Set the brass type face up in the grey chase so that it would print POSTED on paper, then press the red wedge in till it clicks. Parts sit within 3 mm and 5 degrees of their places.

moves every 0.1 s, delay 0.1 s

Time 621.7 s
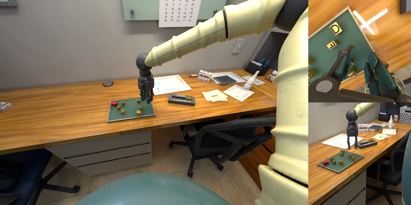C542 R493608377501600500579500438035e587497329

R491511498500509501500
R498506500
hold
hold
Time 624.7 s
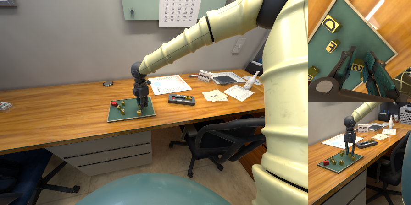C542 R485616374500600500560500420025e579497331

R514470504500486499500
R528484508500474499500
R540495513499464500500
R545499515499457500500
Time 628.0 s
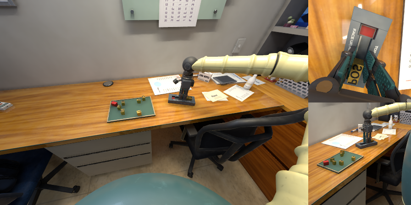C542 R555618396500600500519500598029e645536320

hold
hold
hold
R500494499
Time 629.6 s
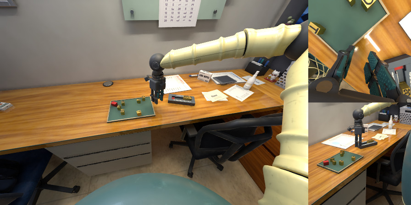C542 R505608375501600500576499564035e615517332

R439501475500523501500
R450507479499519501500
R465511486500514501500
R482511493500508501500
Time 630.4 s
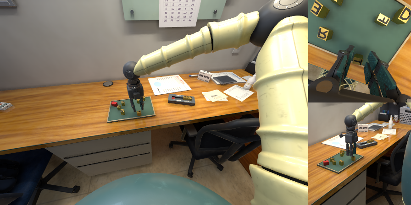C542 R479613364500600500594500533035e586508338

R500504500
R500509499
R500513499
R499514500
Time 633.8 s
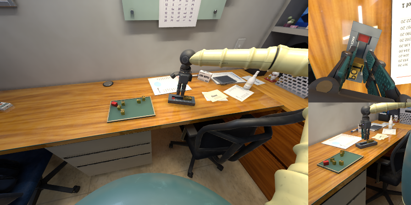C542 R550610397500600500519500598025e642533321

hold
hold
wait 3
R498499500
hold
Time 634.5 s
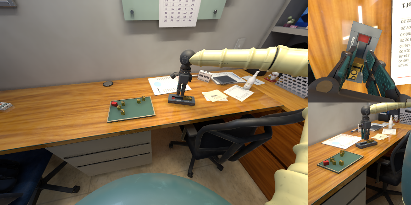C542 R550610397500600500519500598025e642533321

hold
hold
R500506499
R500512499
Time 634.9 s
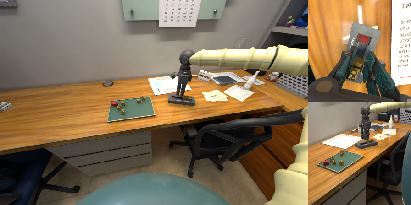C542 R550610397500600500519500598025e642533322

R501515500
R502515500
R502513500
R501509500
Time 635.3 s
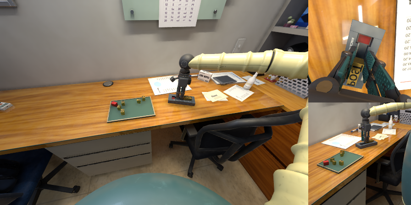C542 R550616396500600500518500598025e642535322

R501504499
R500502499500500500514
R500501500500500500509
R500501500
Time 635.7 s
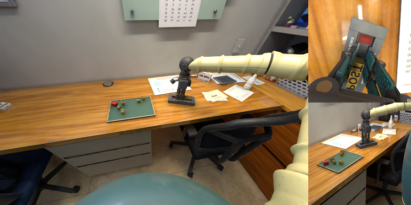C542 R551619396500600500519500598025e643537323

hold
hold
hold
R500494500
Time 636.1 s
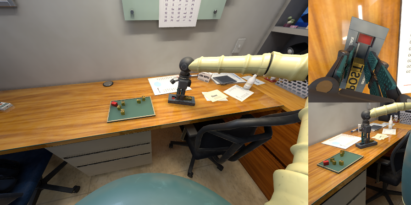C542 R551619396500600500518500598035e643537323

R499487499
R497475499500502500500
R492467498500506499500
R478475495499517497500
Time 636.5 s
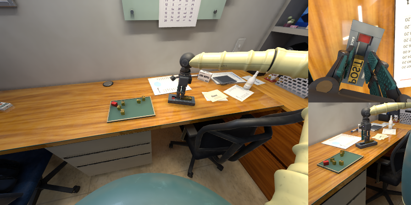C542 R550611396500600500521500598035e642534322

R463489491498528496500
R452498490496537495500
R447499488495542495500e451480524
R444500487495544495500e449482523
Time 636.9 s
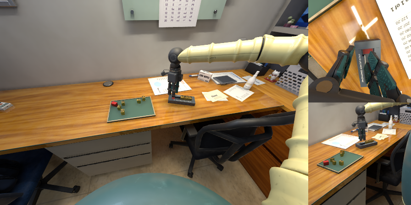C542 R533606392505600495562501578035e629524327

R441500486494546496500
R440500486493547497500
R440500486492548498500
R440500486492548500500
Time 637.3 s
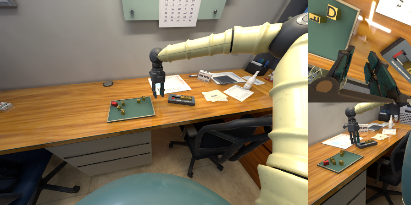C542 R508606387504598482598500520035e607517336

R439499486493548502500
R439499487493547503500
R440499487493547504500
R440499487494548506500
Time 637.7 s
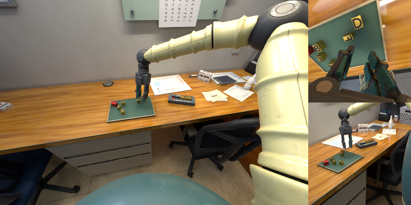C542 R481606381486596474587499450035e590512340

R439499487496548507500
R440499488497547508500
R442499489498547508500
R453503491499539507500e462471481
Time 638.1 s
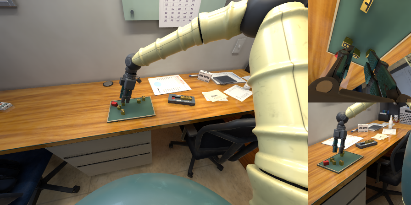C542 R454607375463592487532499405035e575502336

R466507493500528506500e469482487
R482510497500515504500
R493508498501506502500
hold
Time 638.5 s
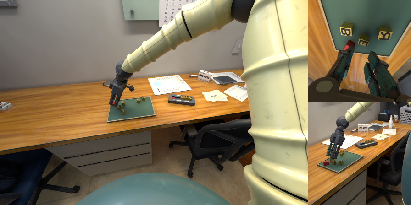C542 R442610373455590501496499400035e560493330

R501500500500500501500
hold
hold
R499504500
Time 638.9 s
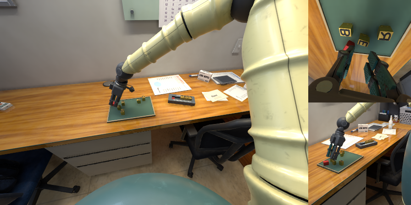C542 R442610373455589502496500400035e560493330

R500509501500501500500
R500514502500502500500
R500515500
R500511499
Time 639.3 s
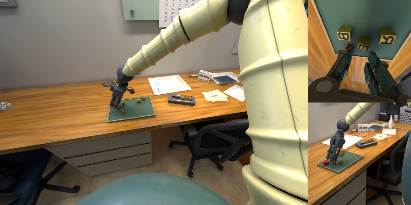C542 R442615373455589502494500400035e558494331

R500507500
hold
hold
R500499500501500500465
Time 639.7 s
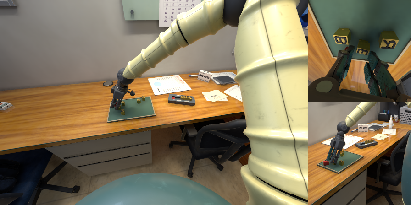C542 R442617373455589502494500400035e557496332

hold
R500500500500500500500
hold
hold
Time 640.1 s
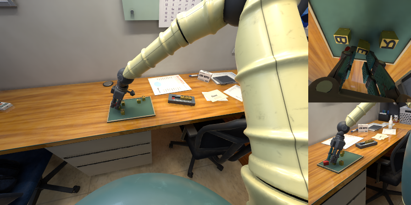C542 R442617373455589503494500400025e557495332

hold
R500495500
R501487500
R501472500
R504462500
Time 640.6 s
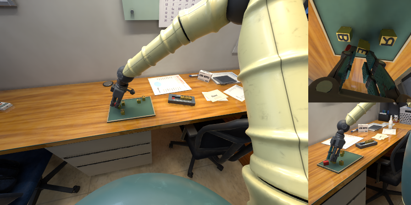C542 R442613373455589503494500400025e558494331

R518469503
R535483508500501500500
R551494513499502500500
R561497515499502500500
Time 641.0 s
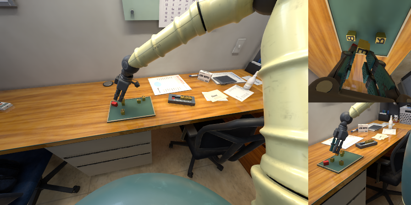C542 R453602375455589504493500400025e569490326

R565499515500502500500
R566500516500503499500
R565500516500502499500
R565499516500502499500
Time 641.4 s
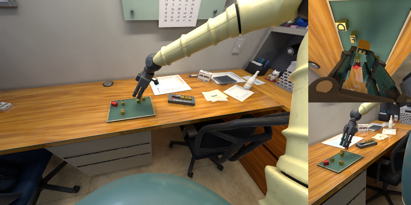C542 R481602382454589505489500401025e593492323

R567500515500502499500
R566500515500502499500
R565500516500503499500
R566499517
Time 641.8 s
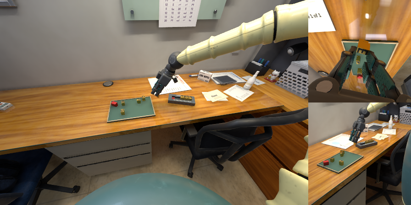C542 R510602389455589507486500401025e616497316

R566499516500502499500
R564501515500503500500
R551505513
R537509510500501499500
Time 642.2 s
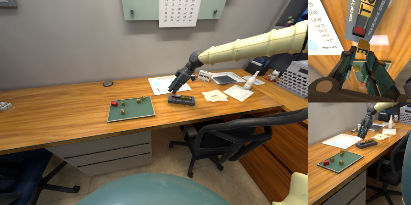C542 R538603395454589508482500402025e635505307

R519510505
R506507502
R500504501
hold
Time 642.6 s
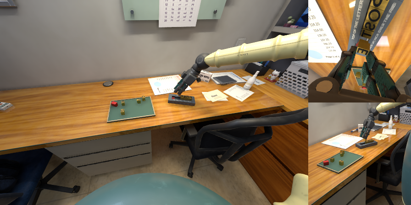C542 R546606397455589508482500402025e641509305

hold
hold
R499505500
R499511500
R500515500
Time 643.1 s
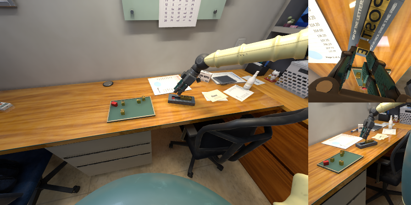C542 R546607397455589508482500402025e640509306

R502515499
R502512499
R501509499
R500505500
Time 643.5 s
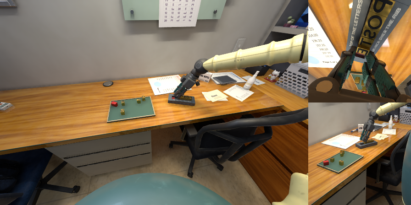C542 R546614397455589508482500402025e640511308

R500503500500501500515
R500501500500501500509
hold
R500500500
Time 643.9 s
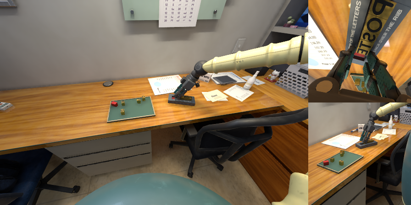C542 R546616397455589509481500402035e641512308

hold
hold
R500494499
R499488499
R495477500500499499500
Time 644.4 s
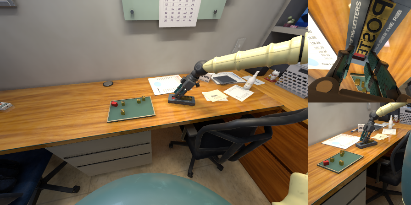C542 R547615397455589509481500402035e641511308

R489472500500498497500
R471479500499495493500
R453492500498492489500
R441500502498490487500e441484535
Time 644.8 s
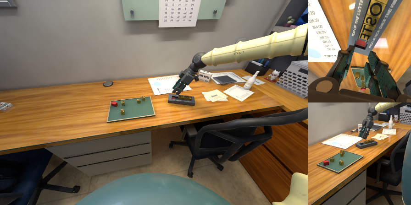C542 R540605397459591507485501401035e634505309

R436501501499489486500e435488536
R436500500500489485500e426485531
R434500500501489485500e419485526
R436502500501489486500
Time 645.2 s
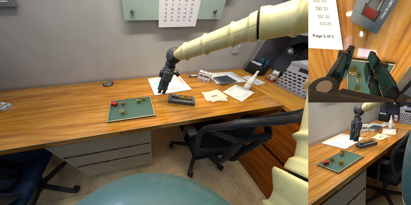C542 R517605398476597500499500400035e605498323

R443505501501490487500
R460514501501493491500
R477521500501496495500
R493517500
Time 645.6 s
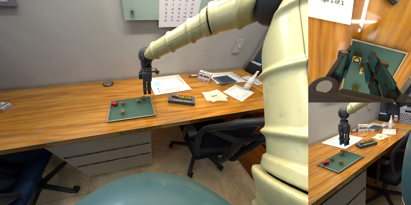C542 R491608398499600499516499401035e575496331

R499509500
hold
R500501500
hold
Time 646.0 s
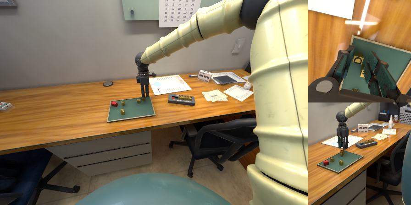C542 R488613398500600499517499401035e570497333

hold
hold
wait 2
R501500500
hold
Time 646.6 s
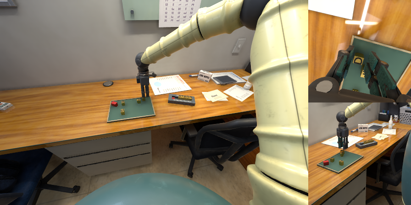C542 R488613398500600500517500401035e571497333

hold
hold
R499504499
R500509499501499500500
R500513500
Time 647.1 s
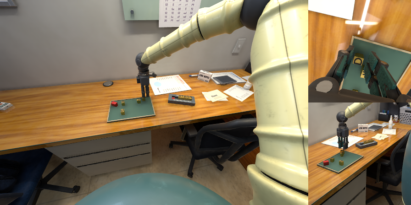C542 R488614398500600500517500401035e571498333

R500515500500500500500
R500513500
R500507500
R500502500
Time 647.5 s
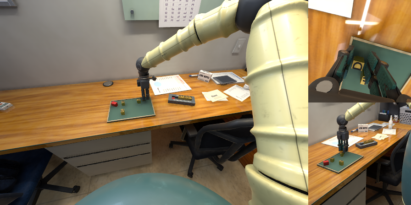C542 R488619398500600500517500402035e570500335

hold
R500500500500500500465
hold
hold
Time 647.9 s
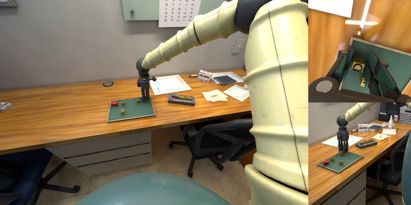C542 R488621398500600500517500402031e570500335

hold
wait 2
R500494500
R500486500
R500471499500499500500
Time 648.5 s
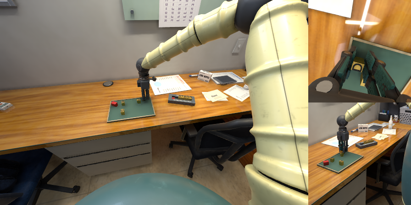C542 R488620398500600500517500402025e570500335

R502461499500496500500
R511468500500484500500
R520483500500470500500
R528495501500460500500
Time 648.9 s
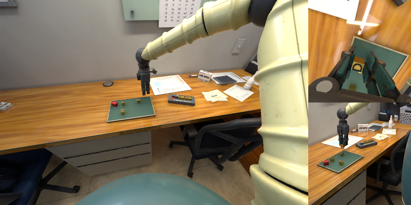C542 R491606398500600501528501404025e576496331

R531498500500454499500
R531499500500451499500
R531500500500451500500
R532500500499451500500
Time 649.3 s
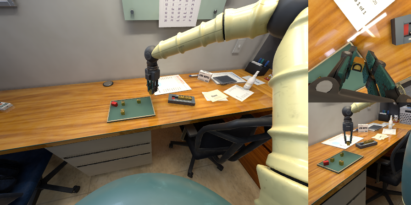C542 R501605398500600501576500435025e594503332

R532499500500452499500
R532500500500451499500
R532500500500451500500
R532500500500451500500
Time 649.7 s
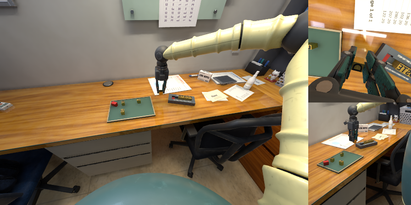C542 R517605398500600500599500514025e612513331

R531499500500451499500
R531499500500451499500
R531500500500453500500
R527506500500459500500
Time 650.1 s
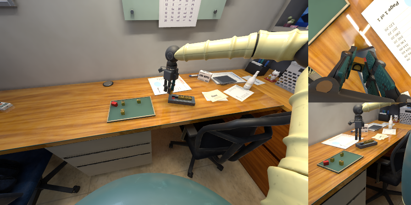C542 R532605398500600500563500577025e626522328

R520510500500467499500
R510510500500481499500
R503507500500493499500
R500503499
